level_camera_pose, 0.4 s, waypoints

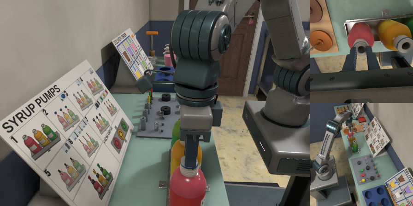R 67 282 334, 0 100 0, 10 0 99, 20. Camera 1265, 0 45 89, 100 0 0
R517570333500600500510500599020

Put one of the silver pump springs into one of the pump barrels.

R516560335
